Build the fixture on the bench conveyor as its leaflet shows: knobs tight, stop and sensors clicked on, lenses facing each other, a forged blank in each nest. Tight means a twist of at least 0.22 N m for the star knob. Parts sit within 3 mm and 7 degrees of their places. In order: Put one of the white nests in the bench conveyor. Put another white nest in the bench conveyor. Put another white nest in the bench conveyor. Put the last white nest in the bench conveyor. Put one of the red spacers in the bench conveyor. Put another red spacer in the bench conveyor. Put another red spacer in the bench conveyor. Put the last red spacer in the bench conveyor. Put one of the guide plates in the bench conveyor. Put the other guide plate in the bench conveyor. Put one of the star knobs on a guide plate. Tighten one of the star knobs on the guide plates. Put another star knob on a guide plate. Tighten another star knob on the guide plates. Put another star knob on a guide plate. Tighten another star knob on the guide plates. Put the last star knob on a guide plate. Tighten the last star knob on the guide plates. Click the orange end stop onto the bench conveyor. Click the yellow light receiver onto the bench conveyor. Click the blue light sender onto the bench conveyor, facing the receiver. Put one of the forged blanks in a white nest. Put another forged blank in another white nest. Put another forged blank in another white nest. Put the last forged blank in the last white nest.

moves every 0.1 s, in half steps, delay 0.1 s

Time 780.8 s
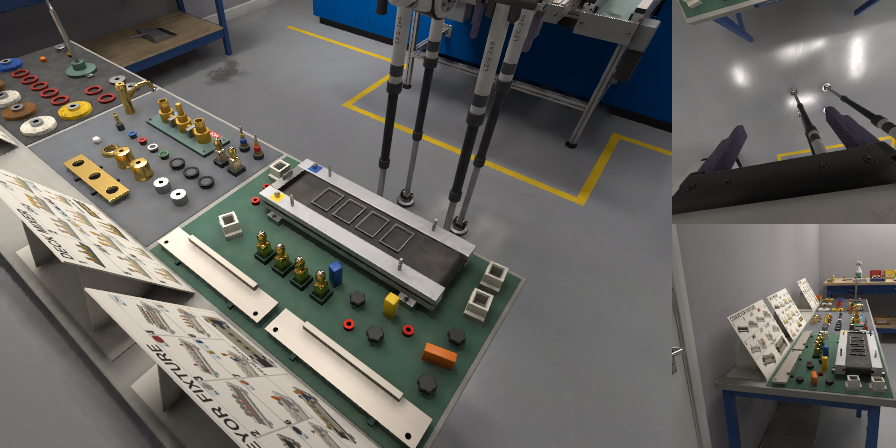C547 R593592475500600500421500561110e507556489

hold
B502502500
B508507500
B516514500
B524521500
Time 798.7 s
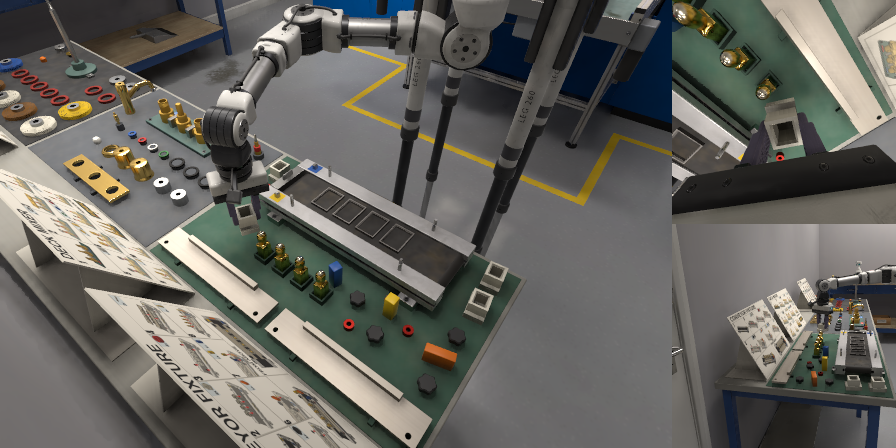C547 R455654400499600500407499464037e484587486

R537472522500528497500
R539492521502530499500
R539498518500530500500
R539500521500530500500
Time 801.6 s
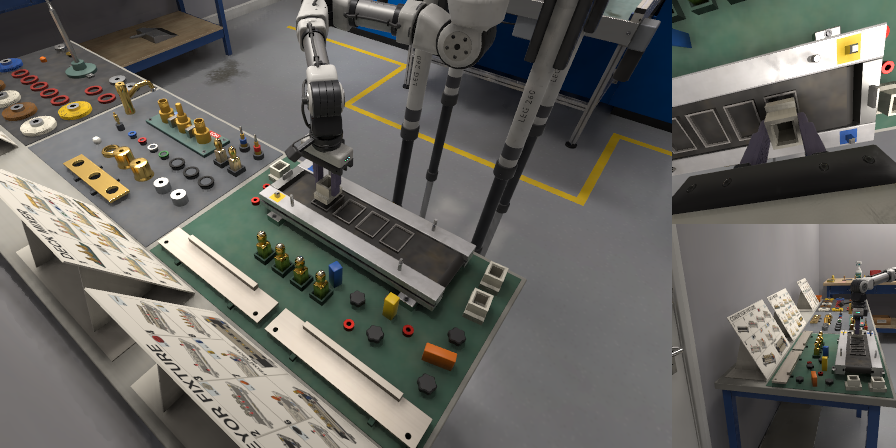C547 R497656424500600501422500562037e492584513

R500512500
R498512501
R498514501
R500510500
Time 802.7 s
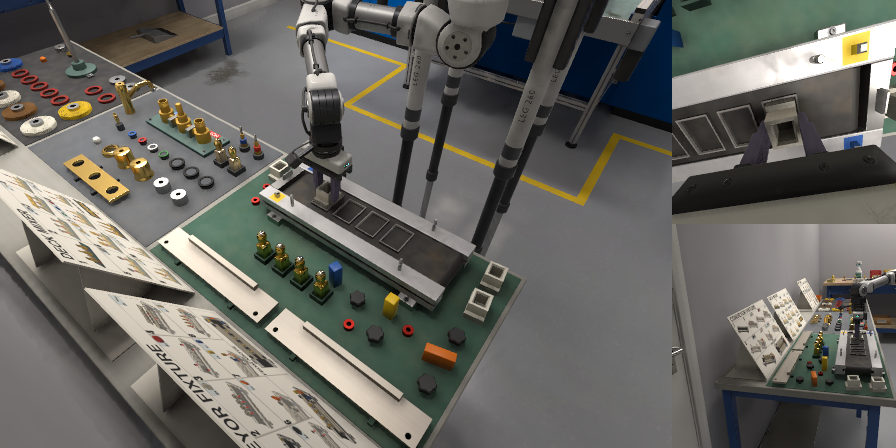C547 R497660424500600501422500562037e492586513

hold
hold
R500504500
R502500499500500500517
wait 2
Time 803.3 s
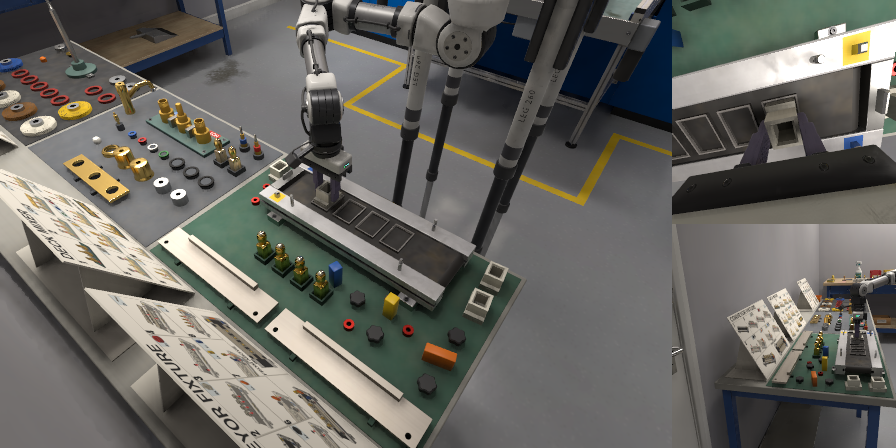C547 R497660424500600500422500562037e492586513

hold
hold
hold
R500482500
R497464502e504476505
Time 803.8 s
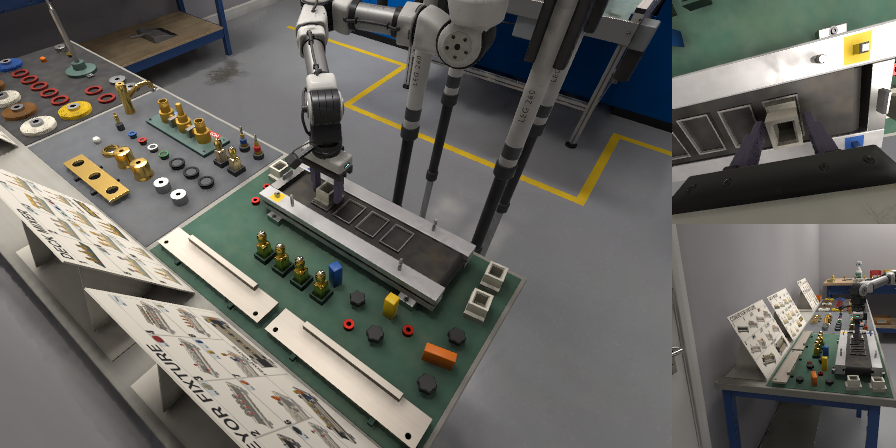C547 R497660424500600500422500562054e492587513

R490452513e509468516
R479448526e517470529
R463462541e526480543
R453484554e532492551
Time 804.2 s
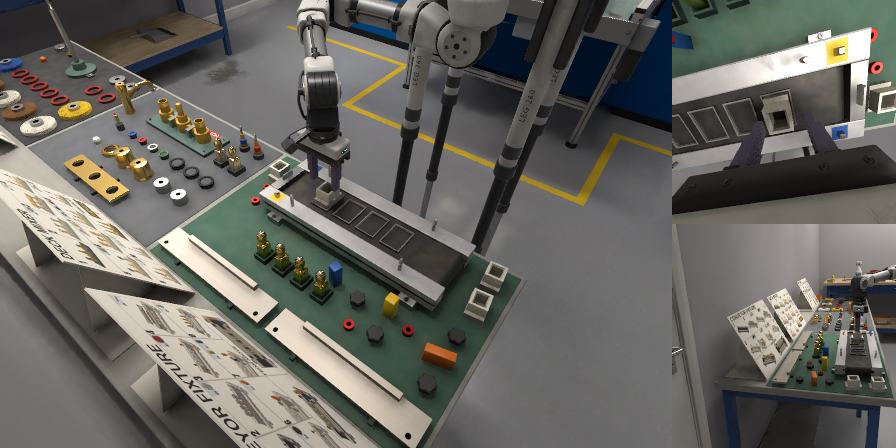C547 R495651426500600500422500562054e494581516

R446500561e534500555
R444508565e534502552
R446512564e532506546
R444512562e530506540
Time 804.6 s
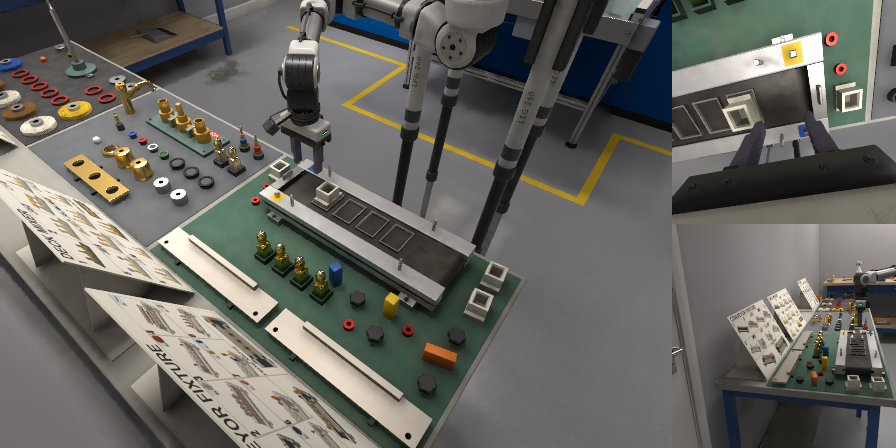C547 R484649439500600500422500562054e501580527

R446512561e528506534
R446512561e527506532
R448514560e523508527
R450520556e520510523
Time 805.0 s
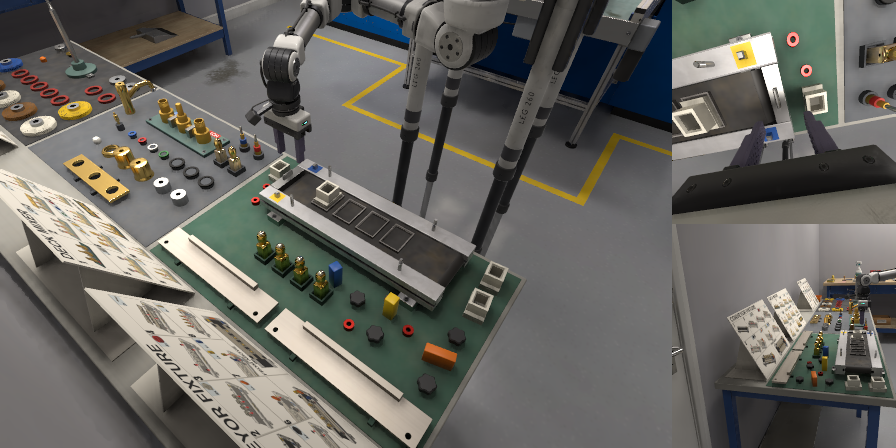C547 R472652452501600500422500562054e507582535

R460534546e512518513
R471544532e506524508
R484542515e501520504
R495530504
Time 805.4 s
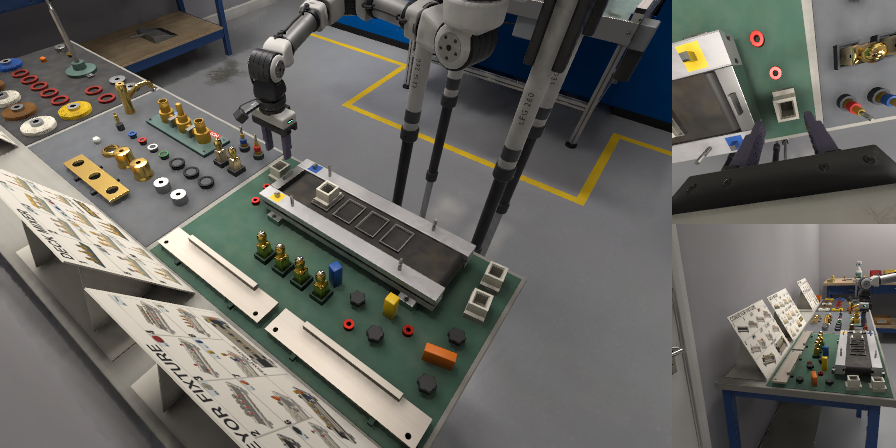C547 R464659462501600500422500562054e510586538

R500518500
hold
hold
hold
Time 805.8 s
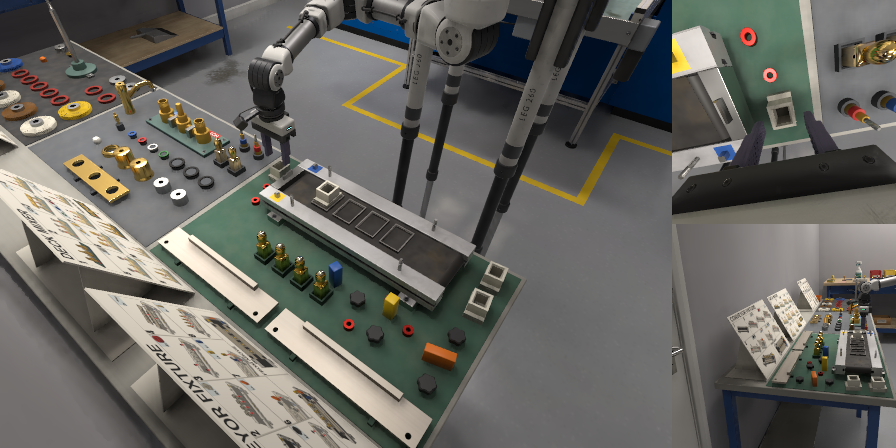C547 R463663463500600500422500562054e510588538

hold
R502514499
R502528496
R502534496
R502534496
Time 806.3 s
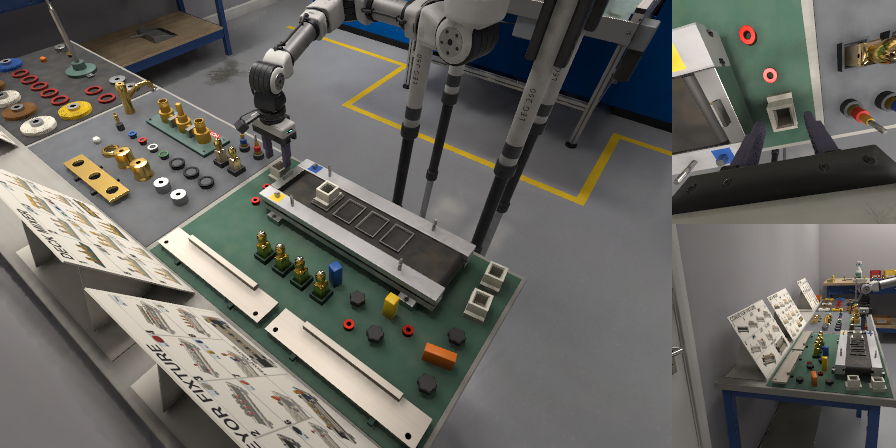C547 R463666463500600501422500562054e510589538

R500536497
R499532498
R500520500
hold
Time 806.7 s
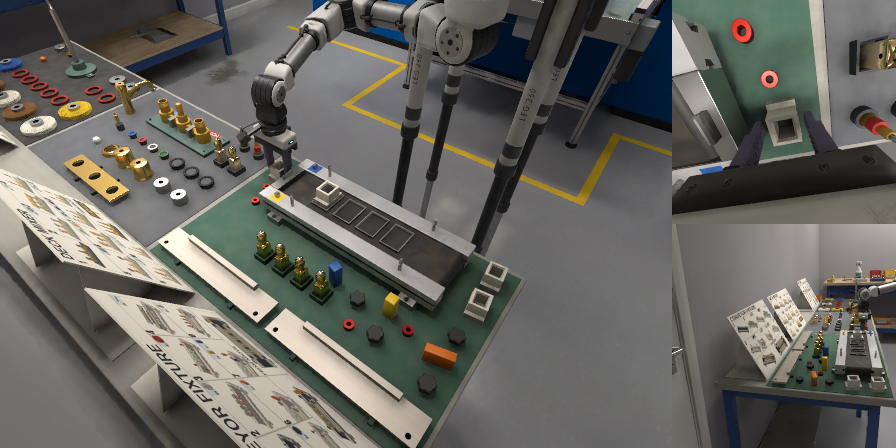C547 R463673462500600500422500562054e509594537

R500500500
hold
R500494500500502500460
R500496500500502500460
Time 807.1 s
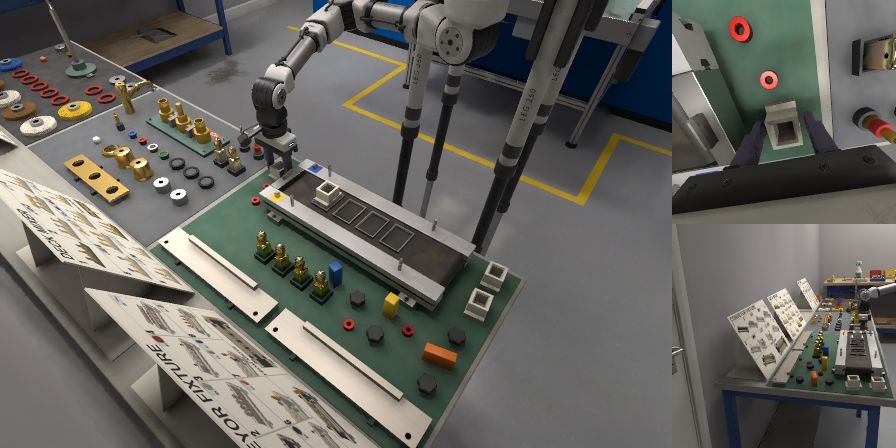C547 R463674462500600500422500562054e509594537

R500498500500500500460
R500500500500500500460
R500500500500500500490
R500500500500500500490
R500500500500500500490
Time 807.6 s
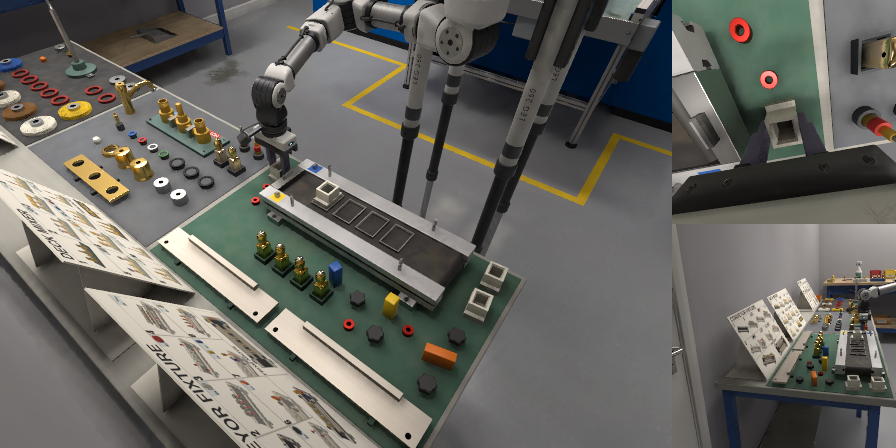C547 R463673462500600500422500563037e509594537

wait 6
R500504500
hold
hold
R500492500
R500470500
R500442503
R501422502
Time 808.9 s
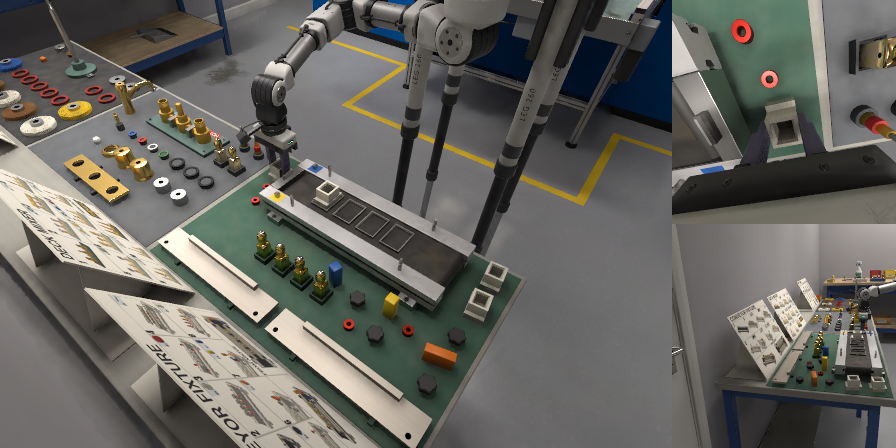C547 R463671462500600500422500563037e509593537

R507420492
R515426481
R529440465e492466489
R541452451e485470481
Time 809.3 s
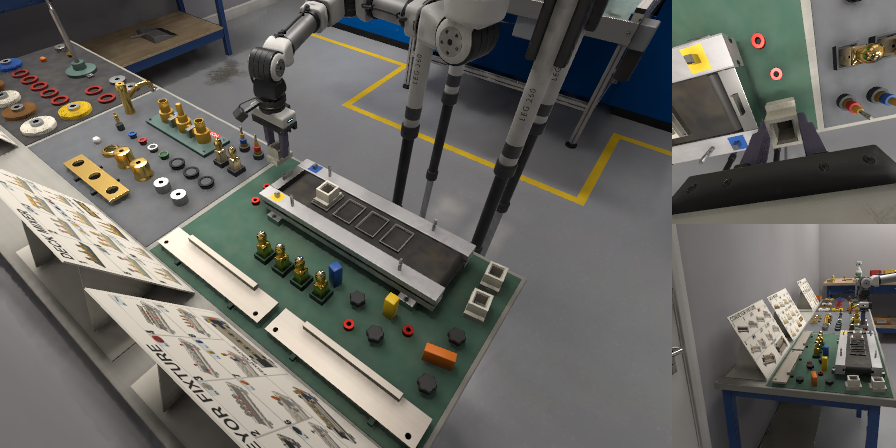C547 R465655460500600500422500563037e510586538

R552470443e481484479
R557484439e476490475
R560494437e472494466
R562494436e471496465
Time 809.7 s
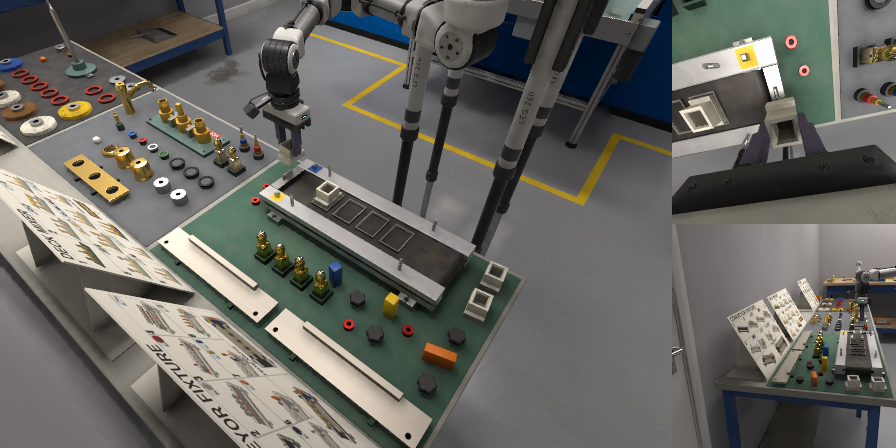C547 R475647449500600501422500563037e506581533

R560490434e468496459
R559488435e466492453
R558492438e467496450
R558496438e466496445
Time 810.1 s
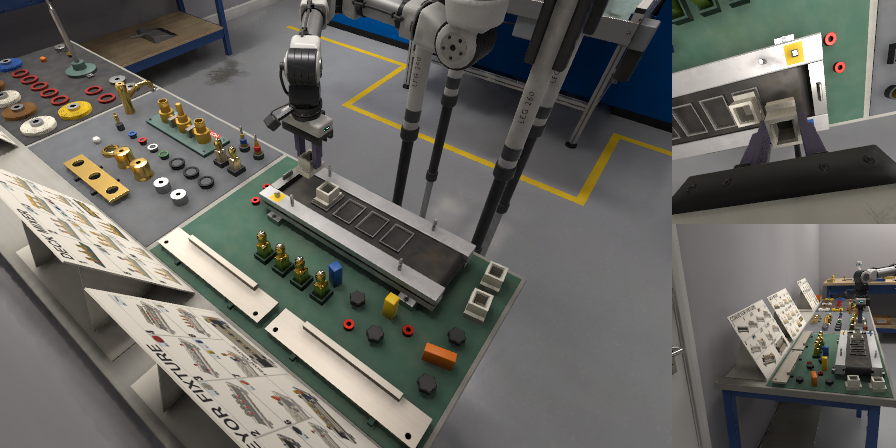C547 R488646435500600501422500563037e499580524

R560500440e467498440
R561502441e468498439
R560510444
R558520448
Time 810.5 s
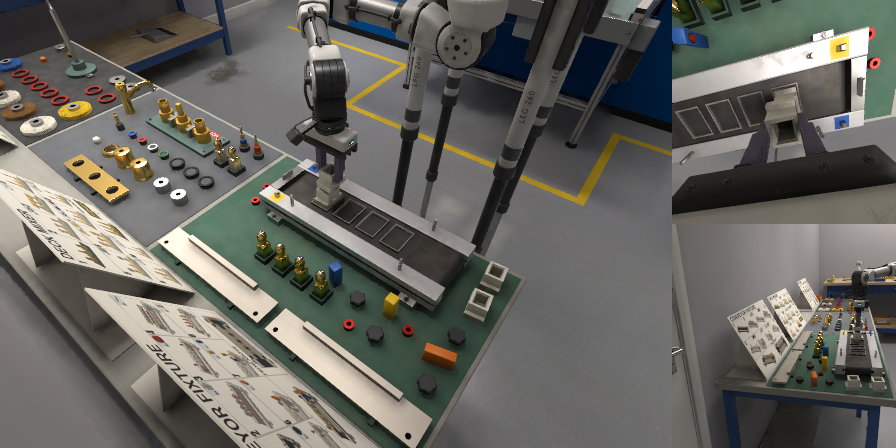C547 R501646422500600501422500563037e492579511

R541534464
R521542481
R506538495
R500530500
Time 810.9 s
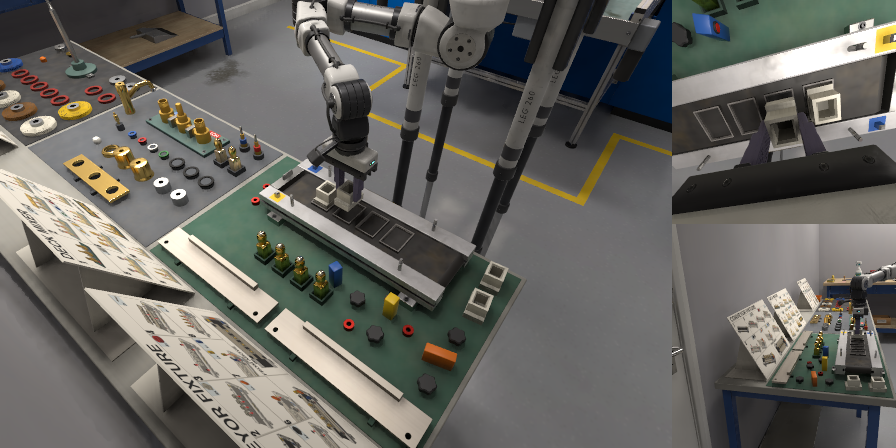C547 R510653414500600501422500563037e487584501

R500516500
R500504500
hold
hold
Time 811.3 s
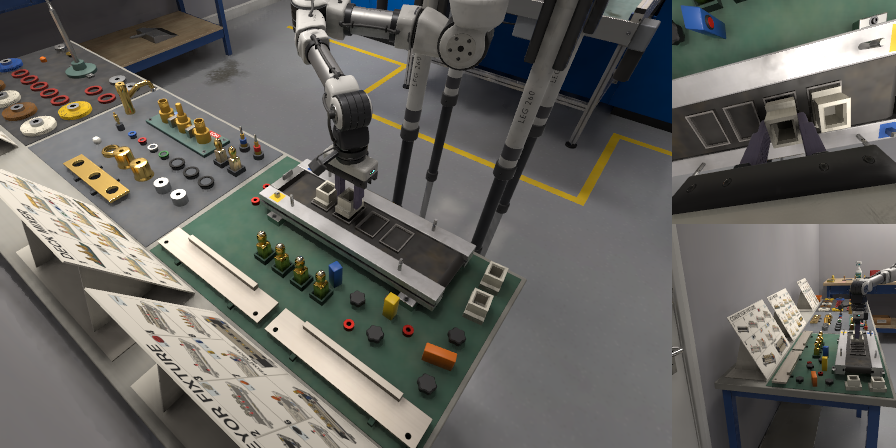C547 R510656414500600500422500563037e487585501

hold
hold
R500496500e500490500
hold
hold
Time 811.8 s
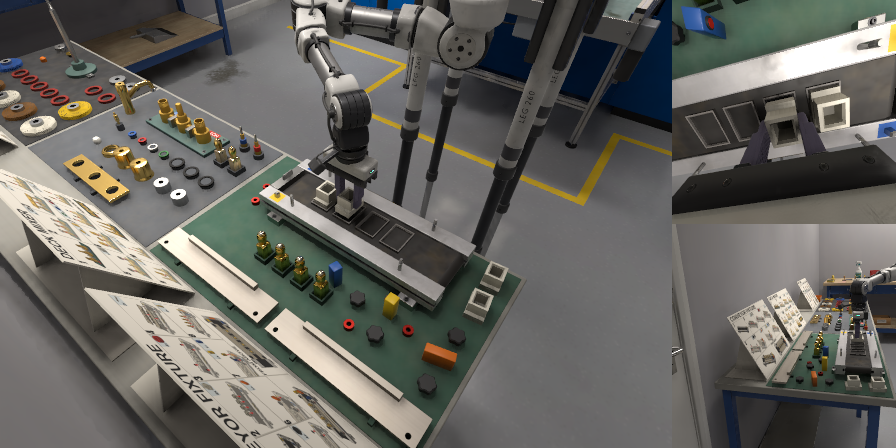C547 R510656414500600500422500563037e487585501

R500498500
hold
hold
R500502500
R501506502
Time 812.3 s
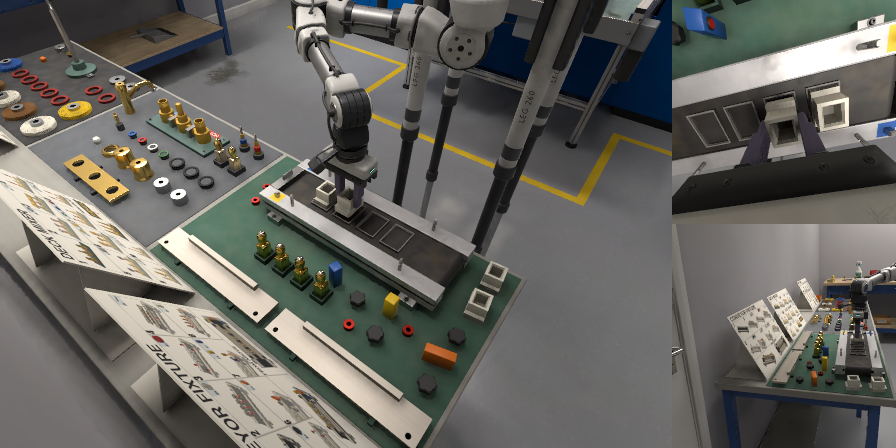C547 R510655414500600500422500563037e487584501

R501510502
R501512502
R500514500
R500514500
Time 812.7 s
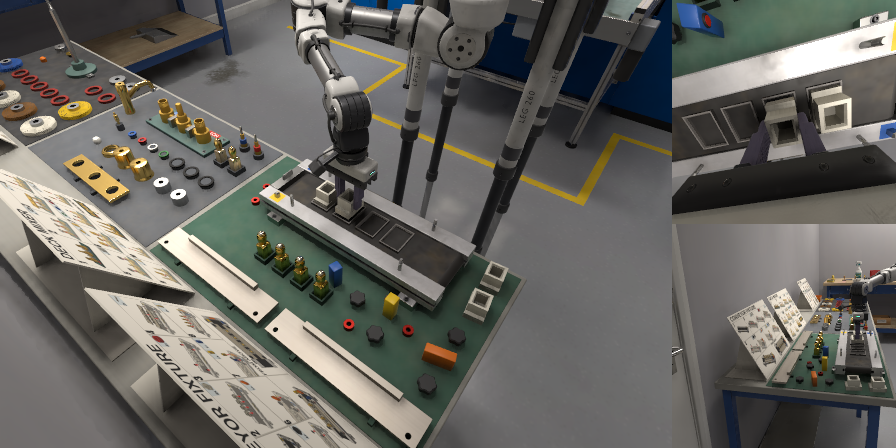C547 R510658414500600500422500563037e487586501

R500512500
R500512500500500500500
hold
hold
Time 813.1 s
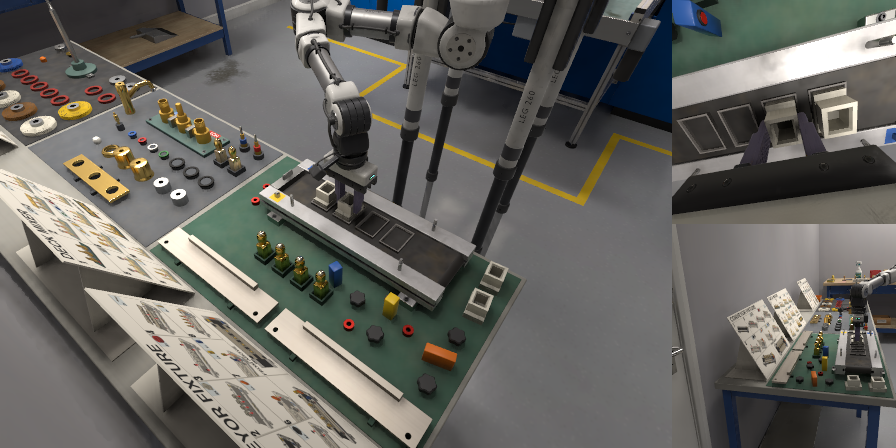C547 R510660414500600500422500562037e487587500

R500506500500500500514
R500506500500500500513
hold
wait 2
R500502500
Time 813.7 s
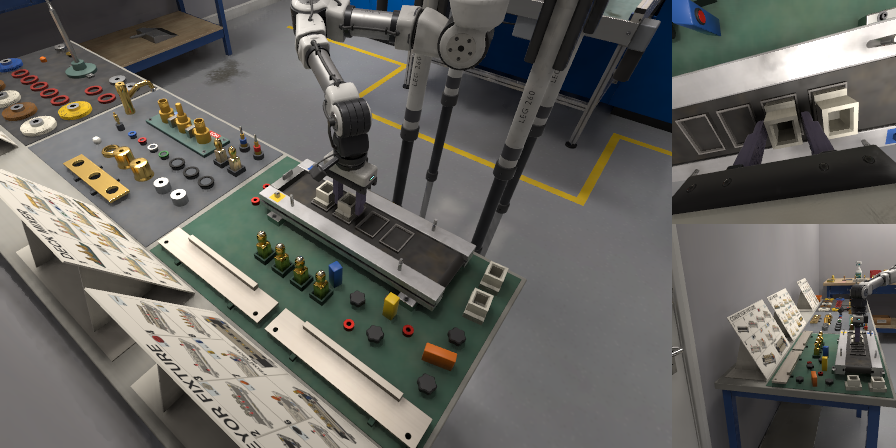C547 R510661414500600500422500562050e487587500

hold
hold
hold
R500482500
R503462498
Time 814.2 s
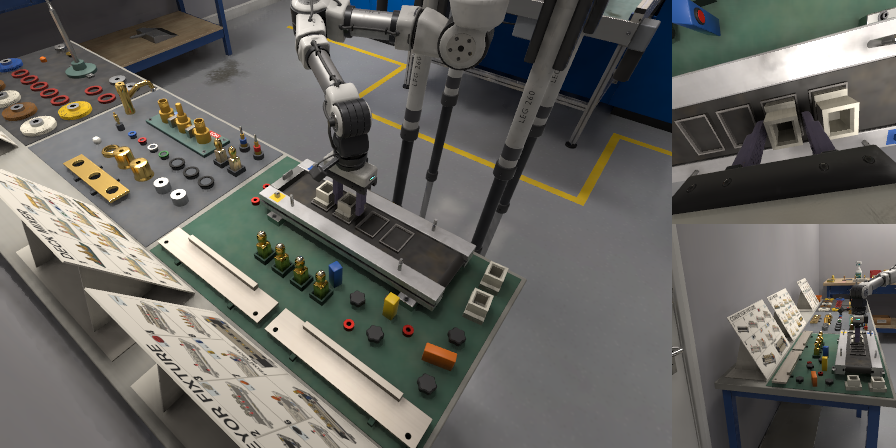C547 R510660414500600500422500562050e487587500

R514450489
R527450477500500500505e493470468
R545464460
R560482447500498500503
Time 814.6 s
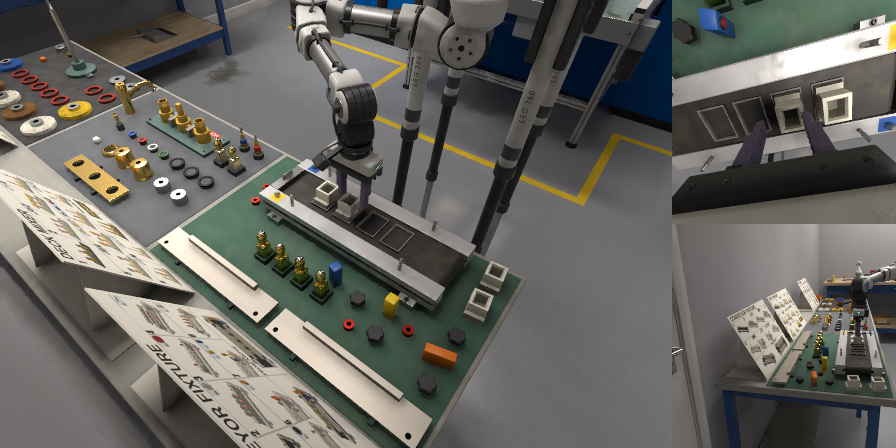C547 R514650410500600500422500563050e486581494

R566496442500496500500
R568502441500496500500e490500402
R569504442500494500500e496498400
R569504442500494500500e500502402
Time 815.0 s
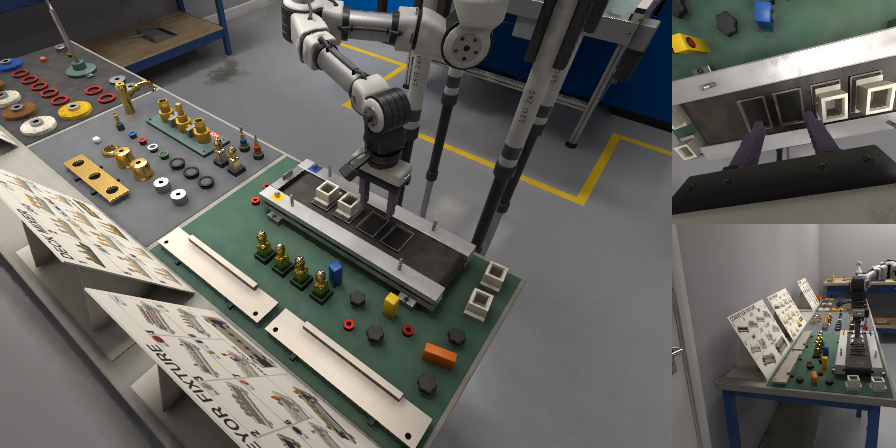C547 R526649400500600500421500561055e483582479

R566504442500494500500e506506405
R566506442500494500503e511506406
R565506440499494498500e518508405
R565506440499494498500e524508406
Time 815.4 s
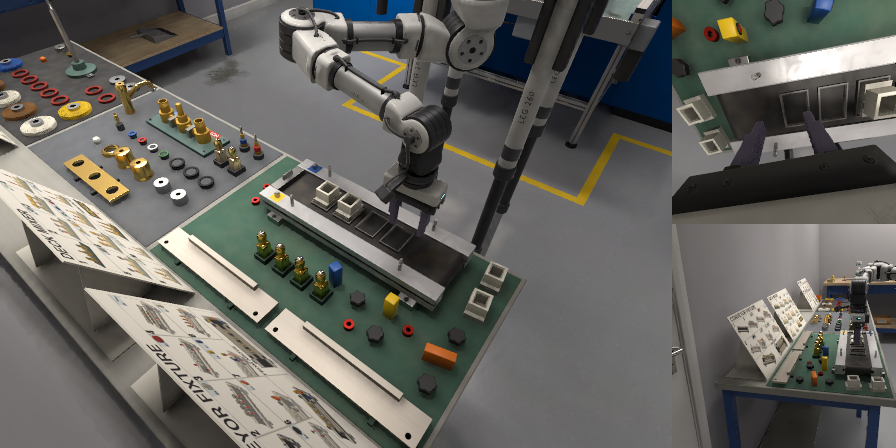C547 R541650387500600501418499557053e485582457

R564510442e529508410
R565510440498496501504
R567506439498494501500
R568506441499494498500
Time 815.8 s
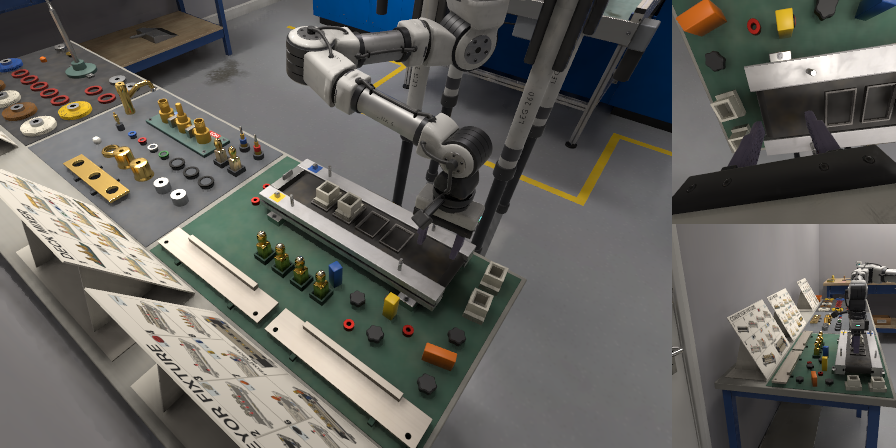C547 R555652374500600501416499554057e491584438

R565512443499494498500e546510422
R562520446500494500500e545508430
R555532453
R543544464500496500504
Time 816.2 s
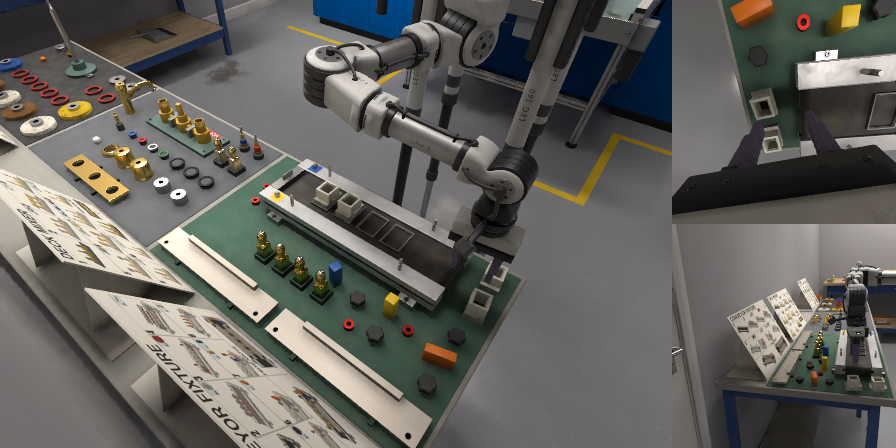C547 R568654362500600501414500551057e500586420

R524538479
R508530494
R500516500
R500506500497500500504
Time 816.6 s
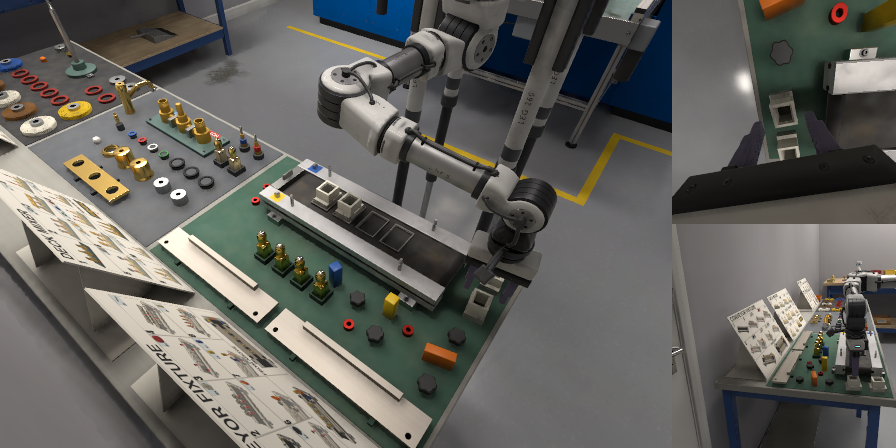C547 R574662357500600501413499549057e506591414

R500500500497500500497
R500500500500500500500
hold
R500500500
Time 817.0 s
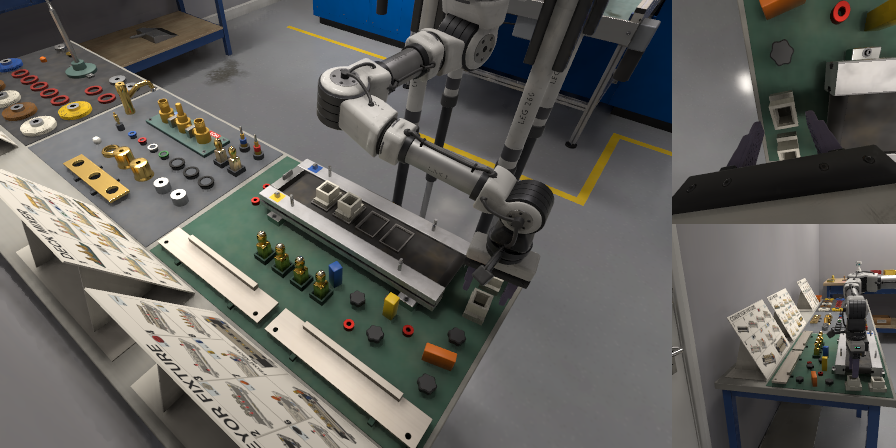C547 R574663357500600500413500549058e505592414

hold
hold
R500514500500502500500
R500528500500504500500
R500534500e502512499
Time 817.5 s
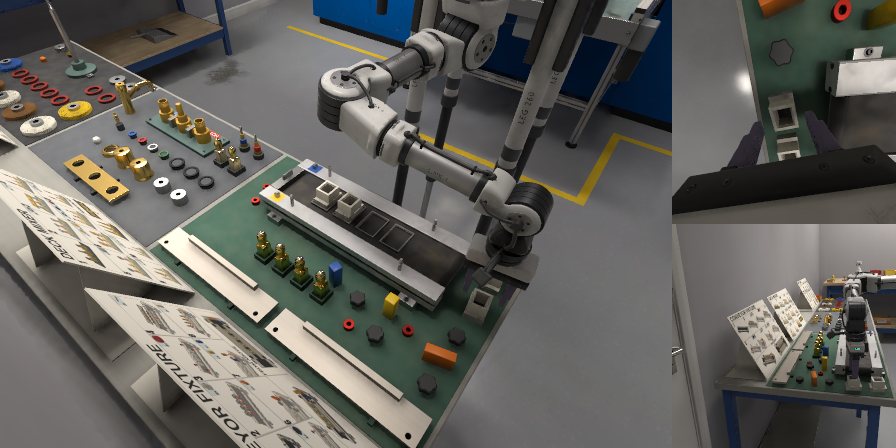C547 R574665357500600500413500550058e505592414

R499534498e502510499
R500534500
R500532500
R500520500
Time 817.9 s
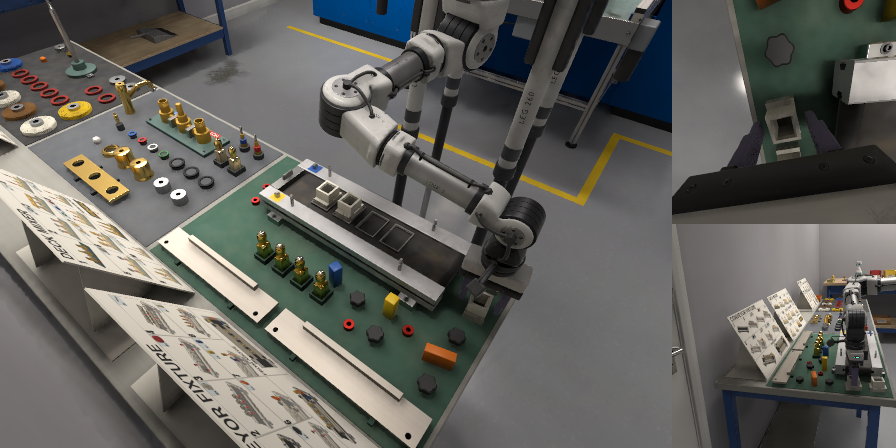C547 R574672357500600500414500551058e506596414

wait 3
R500500500500500500460
R500500500500500500460
R500500500500500500460
hold
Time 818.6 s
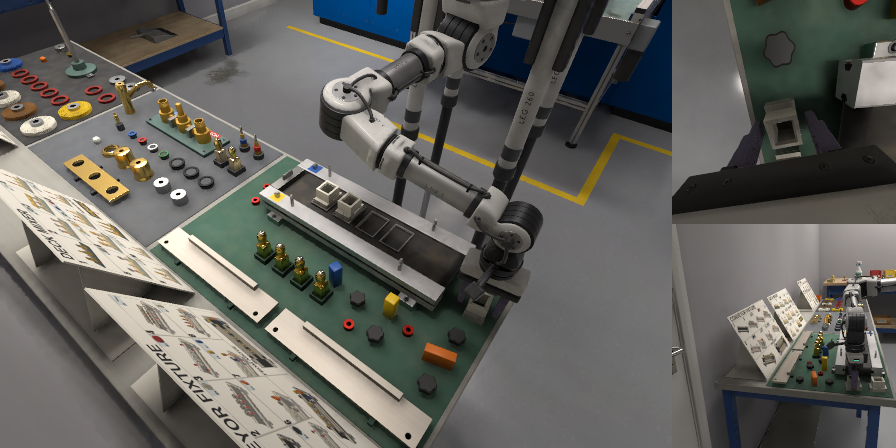C547 R574674357500600500414500551058e506597414

hold
R500500500500500500460
R500500500500500500490
R500500500500500500490
R500500500500500500490
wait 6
R500482500
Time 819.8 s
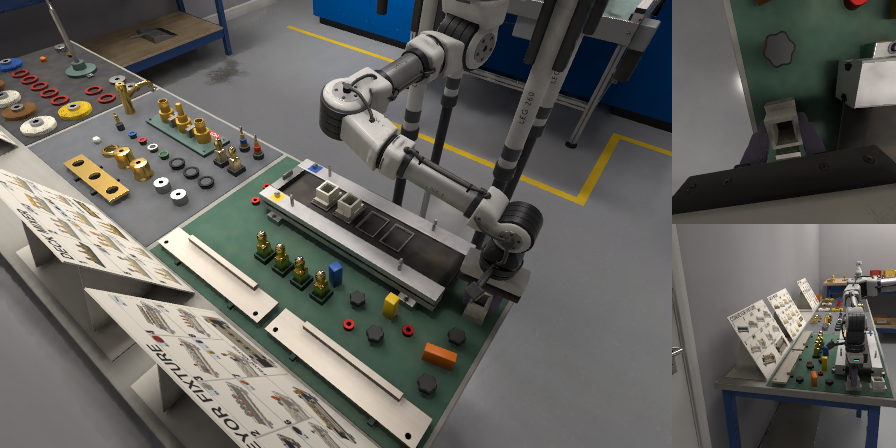C547 R574674357500600500414500551037e506597414

R498460501
R498434501e492462506
R494418502e492452506
R487416512500502500500
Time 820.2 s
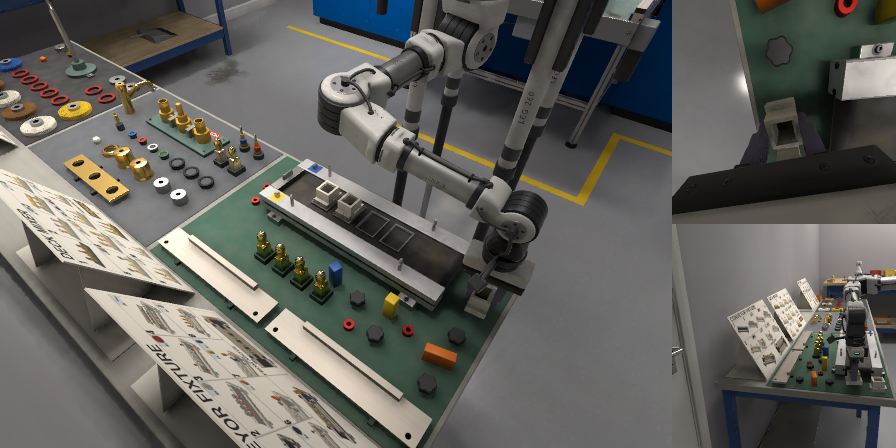C547 R574666357500600500414500551037e505593414

R475426527500504500500
R459440539500506500500
R449458549502508499500e461472557
R441478558502508499500e456480571
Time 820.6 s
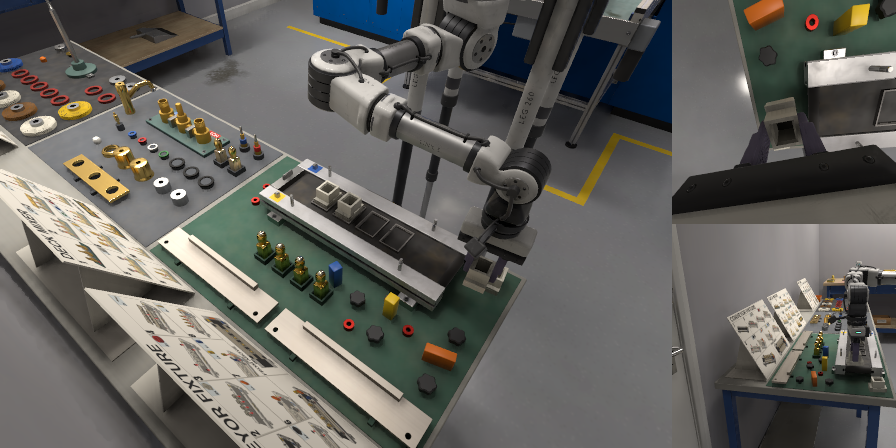C547 R569650362500600499415500553037e500585421

R434492563500508500500e455490582
R431496565501508502500e457496588
R432492562501508502500e462492589
R432496562503506500500e468496593
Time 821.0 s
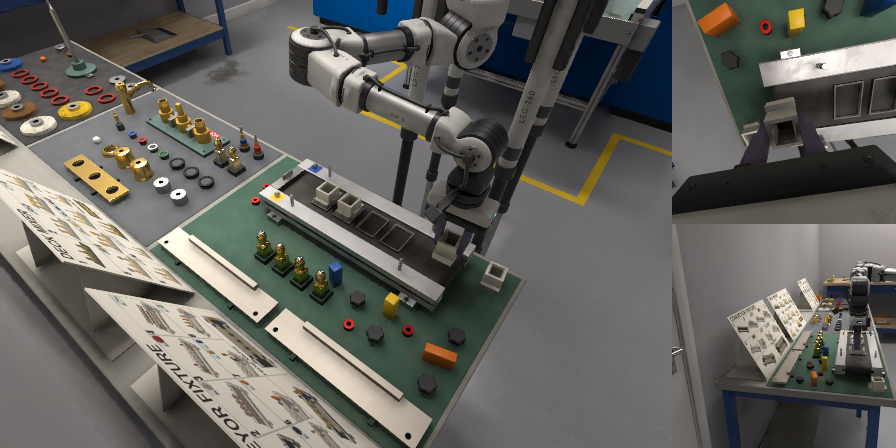C547 R554647377500600500419500559037e489582443

R432502562502506499500e474498595
R432504562500504500500e478500600
R430504561e485500599
R433506561501502502500e489502601
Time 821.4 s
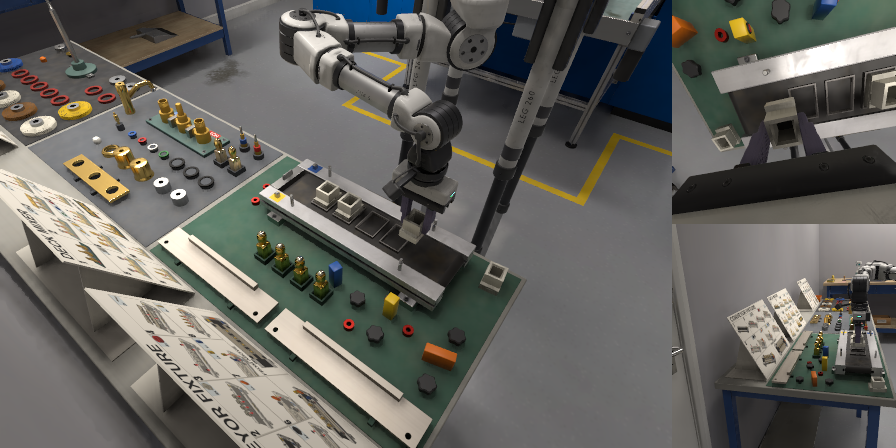C547 R541647388500600500421500561037e484582459

R434508558e496502596
R438518550500502500500e501506587
R447532543e505512572
R468536524
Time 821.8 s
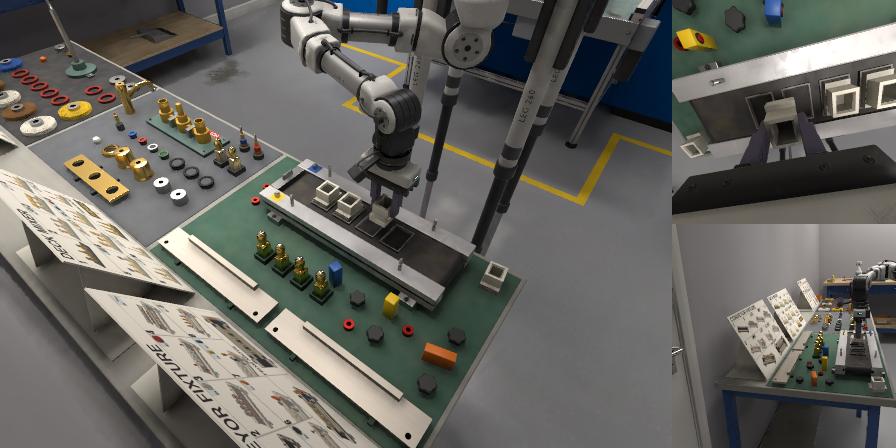C547 R527649401500600500422500562037e483582480

R489528508
R500516500
hold
hold
